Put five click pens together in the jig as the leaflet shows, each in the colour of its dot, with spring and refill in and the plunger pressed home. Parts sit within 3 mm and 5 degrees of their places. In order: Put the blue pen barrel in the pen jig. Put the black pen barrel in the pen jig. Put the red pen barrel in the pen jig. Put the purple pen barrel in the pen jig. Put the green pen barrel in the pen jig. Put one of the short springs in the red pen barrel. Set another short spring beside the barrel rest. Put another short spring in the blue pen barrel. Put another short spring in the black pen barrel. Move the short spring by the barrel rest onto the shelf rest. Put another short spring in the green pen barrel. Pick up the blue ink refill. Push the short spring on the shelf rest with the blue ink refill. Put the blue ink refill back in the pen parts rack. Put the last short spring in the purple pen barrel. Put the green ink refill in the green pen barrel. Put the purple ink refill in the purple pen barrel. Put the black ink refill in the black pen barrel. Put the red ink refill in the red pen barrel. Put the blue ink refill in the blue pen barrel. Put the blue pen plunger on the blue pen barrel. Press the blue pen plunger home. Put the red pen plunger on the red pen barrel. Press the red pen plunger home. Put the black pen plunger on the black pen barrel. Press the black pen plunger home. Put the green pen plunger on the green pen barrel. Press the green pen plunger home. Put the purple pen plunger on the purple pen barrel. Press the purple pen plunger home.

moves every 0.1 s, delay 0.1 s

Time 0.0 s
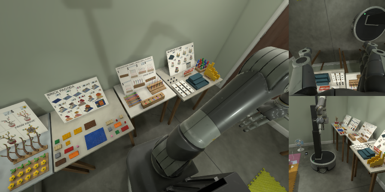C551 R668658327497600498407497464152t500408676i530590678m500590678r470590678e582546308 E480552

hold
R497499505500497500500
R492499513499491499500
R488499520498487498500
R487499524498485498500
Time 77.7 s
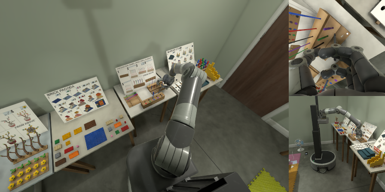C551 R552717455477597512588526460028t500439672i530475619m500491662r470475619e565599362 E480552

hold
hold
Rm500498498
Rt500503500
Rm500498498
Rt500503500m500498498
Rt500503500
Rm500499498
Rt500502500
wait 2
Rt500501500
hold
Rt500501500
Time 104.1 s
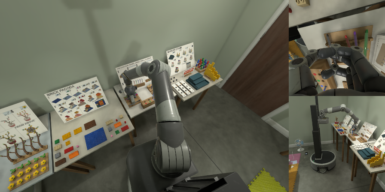C551 R470722416507599487474514596014t500451670i530475619m500488658r470475619e520594368 E480552

R505496501500518501500
R504496500500518501500e512497500
R504495499500518500500
R505496499500518500500
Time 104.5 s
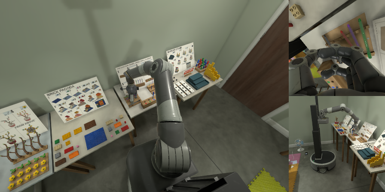C551 R472721416502599486502514599014t500451670i530475619m500488658r470475619e524593368 E480552

R505497499500518501500
R506498499500518501500
R506497499500519500500
R504497499500519500500
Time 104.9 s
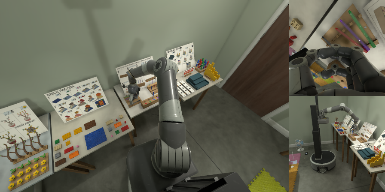C551 R475719416498599486529514595014t500451670i530475619m500488658r470475619e527590367 E480552

R504497499500518500500
R506498498500518500500e511494498
R505497498500518501500
R504497498500518501500
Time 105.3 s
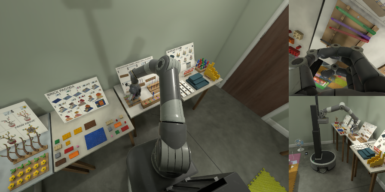C551 R477718416494599487555514582014t500451670i530475619m500488658r470475619e531587366 E480552

R504498498500518500500
R503499496500518500500
R503499497501518500500
R503500497501518500500
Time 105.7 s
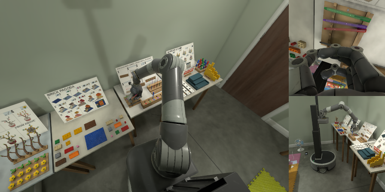C551 R479718414490599489576514564014t500451670i530475619m500488658r470475619e534584365 E480552

R502500496500518500500
R502500497500518501500
R502501496500518501500
R502501496500518500500e501493496
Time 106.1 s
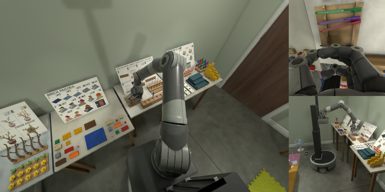C551 R480718413488599493590514541014t500451670i530475619m500488658r470475619e534580363 E480552

R502501497500518500500e500493496
R503502497500518500500e498492496
R502502497501518500500e495491496
R501502496501518500500e493491496
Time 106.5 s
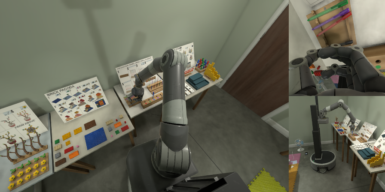C551 R481718411486599497598514514014t500451670i530475619m500488658r470475619e534576361 E480552

R501502495500518500500e492491496
R501502496500518500500e490492496
R501503496500518499500e489493496
R500503496501518499500e487493497
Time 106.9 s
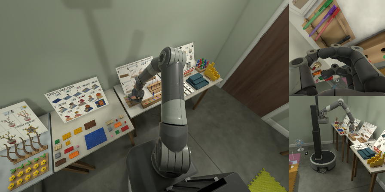C551 R482719410486599501598514486014t500451670i530475619m500488658r470475619e530572360 E480552

R499503497501518500500e485493497
R499504497500518500500
R499505496500518500500
R499504497501518500500
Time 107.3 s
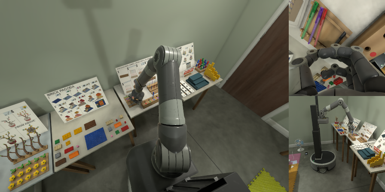C551 R482721408487599506590514459014t500451670i530475619m500488658r470475619e524570359 E480552

R499504497500518499500
R498504497500518499500
R497505497500517499500
R498504497501517500500e472498493
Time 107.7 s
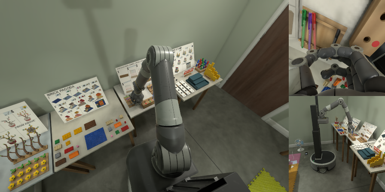C551 R482723407489599509578514439014t500451670i530475619m500488658r470475619e515568357 E480552

R498503497501516500500
R498503497500514499500
R499503498500511499500
R500503499500508500500e484501496
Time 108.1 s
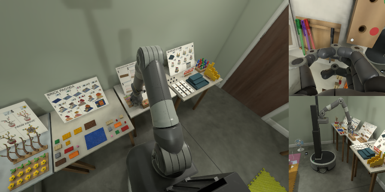C551 R481724405493599512558514420014t500451670i530475619m500488658r470475619e505568354 E480552

R500501500500505500500e489501497
R499500500e496500499
hold
hold
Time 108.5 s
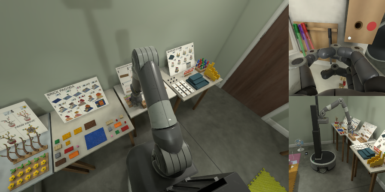C551 R481725405494599512551514415014t500451670i530475619m500488658r470475619e501568353 E480552

hold
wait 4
R501503500500499500500
R501506500501498500500
R501508500
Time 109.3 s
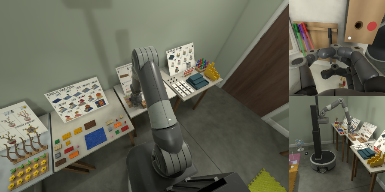C551 R480726405494599512552514415014t500451670i530475619m500488658r470475619e501568353 E480552

R500509500500499500500
R500507501e495506502
R500506501
R499504501
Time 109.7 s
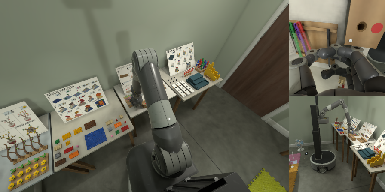C551 R481729405494599513553514416014t500451670i530475619m500488658r470475619e500571355 E480552

R499503501
hold
hold
hold
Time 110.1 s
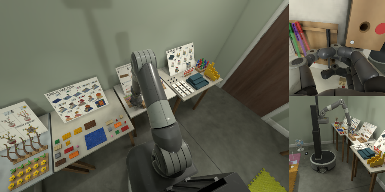C551 R480731405493599513553514417014t500451670i530475619m500488658r470475619e499572355 E480552

Rt500505500
Rt500508500
Rt500507500
R500500500t500506500
Rt500506500
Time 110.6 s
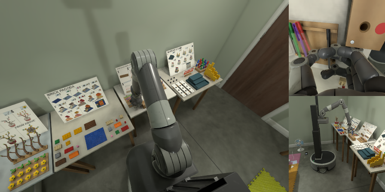C551 R480731405493599513553514417008t500456670i530475619m500488658r470475619e499572355 E480552

hold
hold
hold
Rm500499499
hold
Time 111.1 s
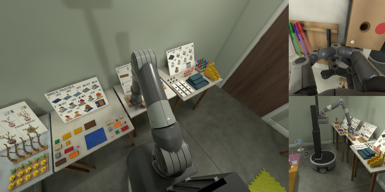C551 R480730405493599513553515417005t500460670i530475619m500488658r470475619e500572355 E480552

Rm500499498
hold
hold
hold
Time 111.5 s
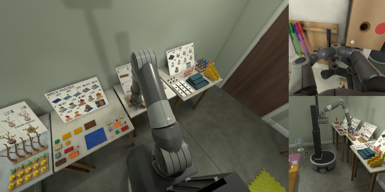C551 R480730405493599513553515417005t500460670i530475619m500488657r470475619e500572355 E480552

Rm500498500
hold
hold
Rm500498500
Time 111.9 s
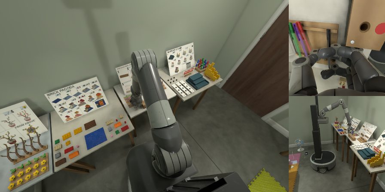C551 R480730405493599513553515417005t500460670i530475619m500488658r470475619e500572355 E480552

hold
Rm500498499
R500501500m500499498
Rm500500499
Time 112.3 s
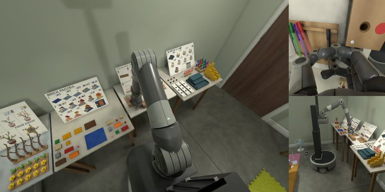C551 R480730405493599513553515417004t500460670i530475619m500488659r470475619e500572355 E480552

Rm500501499
hold
Rm500500499
Rm500499499
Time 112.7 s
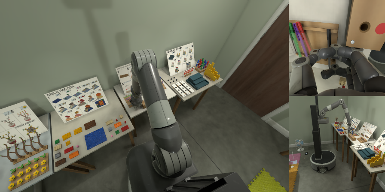C551 R480730405493599513553515417005t500460670i530475619m500489658r470475619e500572355 E480552

Rm500498499
R500499500m500497499
R500497500t500502499
R500495500
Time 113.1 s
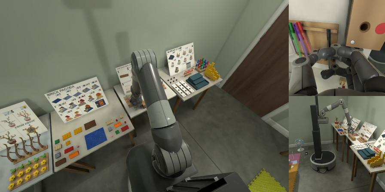C551 R480730405493599513553515417005t500460670i530475619m500488658r470475619e500572355 E480552

R500494500t500503499m500498499
R500494500
R500495500m500497498
R500497500m500497497
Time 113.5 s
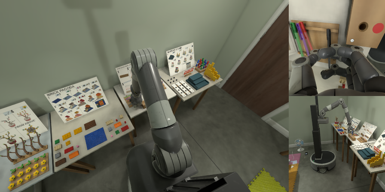C551 R480728405493599513553514417004t500461670i530475619m500488659r470475619e500570354 E480552

hold
hold
R500489500
R501477500
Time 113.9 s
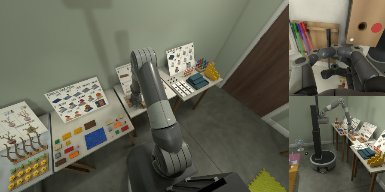C551 R480727405493599513553514417004t500460670i530475619m500488658r470475619e499570354 E480552

R501470500501499500500
R502470499502498499500
R504472499505496498500
R505474498508494497500
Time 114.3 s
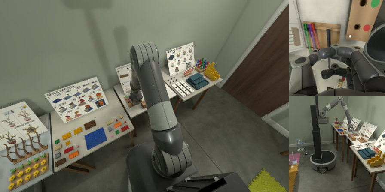C551 R481716405494599515554516418004t500460670i530475619m500488658r470475619e500561348 E480552

R508478498510494496500
R508483499510493496500
R508486500510493496500
R508488500511493496500
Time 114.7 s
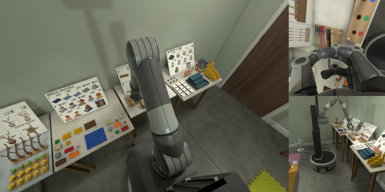C551 R484706405496596528563524426004t500460670i530475619m500488658r470475619e499552339 E480552

R509490499511493496500
R509492499511493496500
R508494500511493496500e495497493
R508494501511493496500e496498495
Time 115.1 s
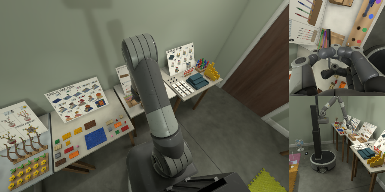C551 R488701406498590543572531438004t500460670i530475619m500488658r470475619e496548334 E480552

R509495500510493496500
R510496499510493496500
R512496499511494496500
R512496499511493497500
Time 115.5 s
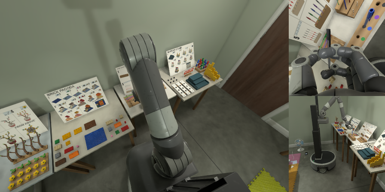C551 R492698406497583556580535451004t500460670i530475619m500488658r470475619e495548333 E480552

R513496499511493497500
R515496499511493496500
R517496499511493496500
R519497498511493497500
